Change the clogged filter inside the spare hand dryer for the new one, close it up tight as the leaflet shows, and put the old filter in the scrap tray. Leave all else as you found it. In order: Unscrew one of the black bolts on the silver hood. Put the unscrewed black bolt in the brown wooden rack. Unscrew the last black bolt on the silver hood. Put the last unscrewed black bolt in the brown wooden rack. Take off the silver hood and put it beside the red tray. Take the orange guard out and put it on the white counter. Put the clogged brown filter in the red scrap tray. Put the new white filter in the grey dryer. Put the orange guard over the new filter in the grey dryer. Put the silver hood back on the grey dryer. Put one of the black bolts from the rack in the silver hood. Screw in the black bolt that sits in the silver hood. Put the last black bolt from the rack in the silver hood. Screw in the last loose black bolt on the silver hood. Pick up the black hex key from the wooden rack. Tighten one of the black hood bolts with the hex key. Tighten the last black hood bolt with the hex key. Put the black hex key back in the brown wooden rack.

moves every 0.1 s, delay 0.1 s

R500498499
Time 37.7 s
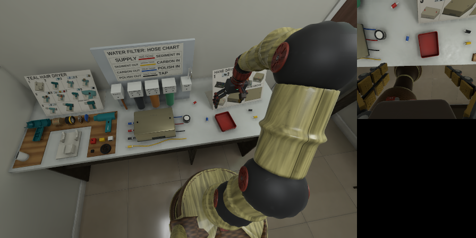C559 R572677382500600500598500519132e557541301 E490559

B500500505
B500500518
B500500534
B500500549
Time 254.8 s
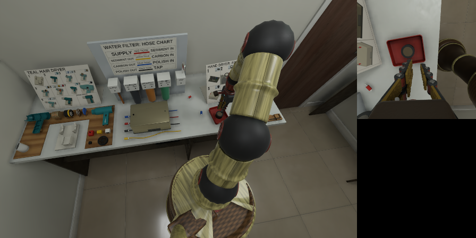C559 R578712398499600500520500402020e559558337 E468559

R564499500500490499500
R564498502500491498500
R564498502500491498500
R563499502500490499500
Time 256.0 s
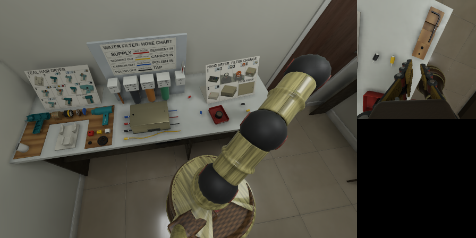C559 R653721401499600500557501418020e599584341 E468559

R517529500501498498500
R508524500501499499500
R502516499
R500509499
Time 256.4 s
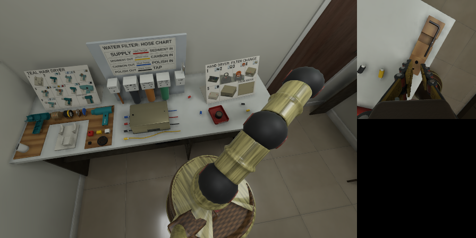C559 R661734401499600500561501421020e605596343 E468559

R499503499
hold
R500499499
hold
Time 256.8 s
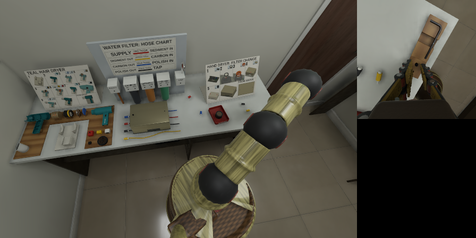C559 R662737402500600501561501421020e606598343 E468559

hold
hold
R498497498
hold
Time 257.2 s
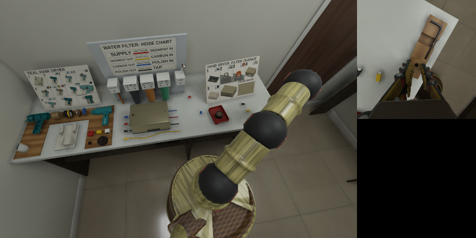C559 R662737402500600501561501421020e606598343 E468559

hold
hold
R499501499
R500504499
R500507498
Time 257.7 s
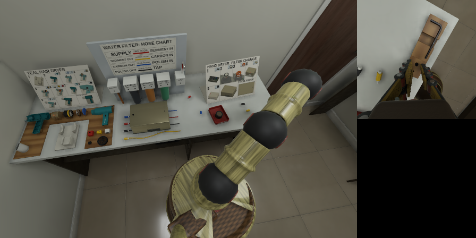C559 R662737402500600501561501421020e606598344 E468559

R501509497
R500509497
R500506498500500500480
R500501499
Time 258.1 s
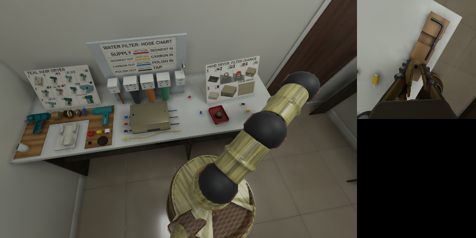C559 R662741401500600501561501421020e606601344 E468559

R500500498
hold
hold
hold
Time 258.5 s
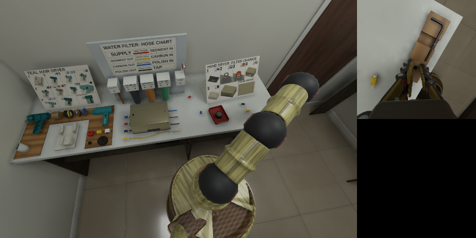C559 R662742401500600500561500421016e607602344 E468559

hold
hold
hold
R499497499
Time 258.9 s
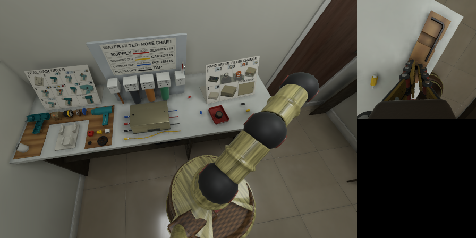C559 R662742401500600501561500421005e607602344 E468559

R499494499
R499487500500499500500
R498479499500498500500
R492469499500495500500
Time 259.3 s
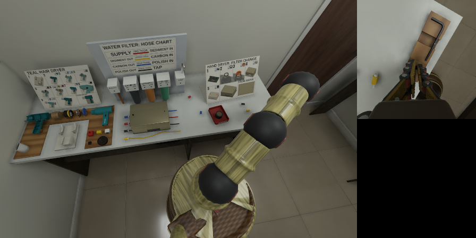C559 R662741401500600500561501421004e606601344 E468559

R484462499500490500500
R474456499500484500500
R464454499499477500500
R455460499499471500500
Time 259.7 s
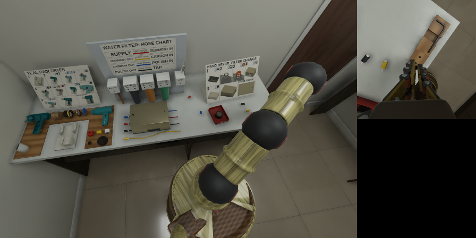C559 R655726401500600501572500431004e600587341 E468559

R449469499499466501500
R444481498499462501500
R441489498499459501500
R437495498499458501500
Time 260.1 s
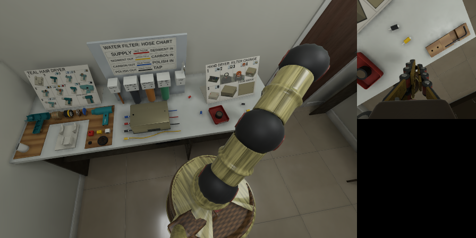C559 R635712401501600501596499473004e587571339 E468559

R436496498500457501500
R435498498500456501500
R436498498500456501500
R436498499500456501500
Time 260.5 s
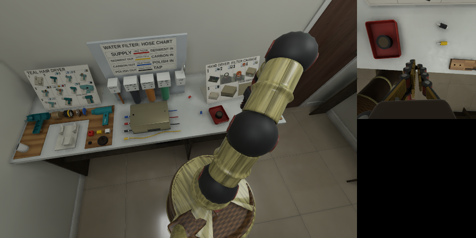C559 R608712400501600500593499536004e573564338 E468559

R435499500500456501500
R434500500499456501500
R433499500499456501500
R433500500500456502500
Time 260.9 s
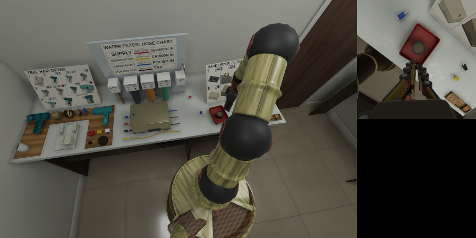C559 R581712401501600500552500585004e559559338 E468559

R433500499500457502500
R433499497500457501500
R434497498501456501500
R435497498500456502500
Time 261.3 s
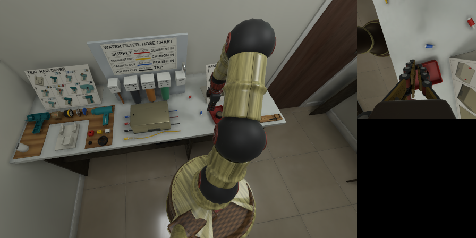C559 R552712400501600499490501599004e544557338 E468559

R435498500500456502500
R434498501500456501500
R433499499500456501500
R434499497500457501500
